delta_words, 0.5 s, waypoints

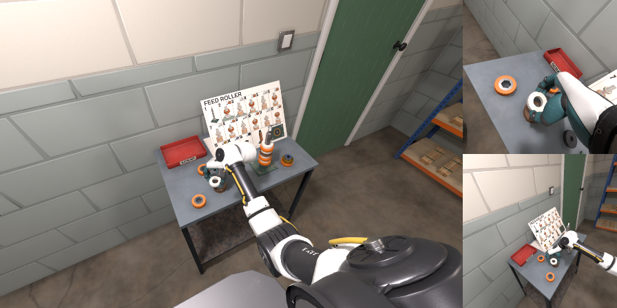R -68 687 495, -6 99 -10, -84 0 55, 43, tips 15 17 124, 24 74 125, 6 75 125, -10 40 61, -21 40 55. Base. Head -26 46. Camera 753, 0 73 68, 100 0 0

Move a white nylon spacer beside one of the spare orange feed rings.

R left 46 down 4 near 24 ccw 9 close 15t501518496i499491498m500491497r500501496l500501497 B500500500
